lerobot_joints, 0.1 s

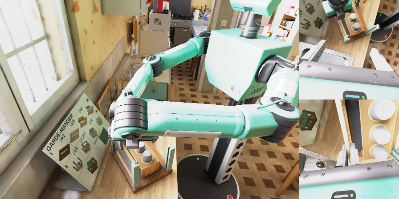R joints 79 -4 -87 43 -101 84 -49, 732 51 174, 0 -1 -100, -99 -11 0, 7. L joints 95 29 -86 47 -60 100 89, 746 235 404, -22 -47 -85, -91 41 0, 110. Torso joints 854. Base. Camera 896 623 837, -37 -74 -56, -90 43 4
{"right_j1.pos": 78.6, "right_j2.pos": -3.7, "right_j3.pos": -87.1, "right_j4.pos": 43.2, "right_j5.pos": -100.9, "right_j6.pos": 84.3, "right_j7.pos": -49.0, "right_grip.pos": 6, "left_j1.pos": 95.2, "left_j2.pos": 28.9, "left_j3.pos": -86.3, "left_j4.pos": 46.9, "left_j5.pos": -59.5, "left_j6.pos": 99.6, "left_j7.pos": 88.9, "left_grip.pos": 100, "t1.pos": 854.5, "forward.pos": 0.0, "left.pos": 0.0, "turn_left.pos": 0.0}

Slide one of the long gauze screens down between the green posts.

{"right_j1.pos": 78.4, "right_j2.pos": -3.7, "right_j3.pos": -87.2, "right_j4.pos": 43.1, "right_j5.pos": -101.0, "right_j6.pos": 84.1, "right_j7.pos": -49.1, "right_grip.pos": 0, "left_j1.pos": 95.1, "left_j2.pos": 28.8, "left_j3.pos": -86.3, "left_j4.pos": 46.7, "left_j5.pos": -59.5, "left_j6.pos": 99.6, "left_j7.pos": 88.8, "left_grip.pos": 100, "t1.pos": 854.5, "forward.pos": 0.0, "left.pos": 0.0, "turn_left.pos": 0.0}
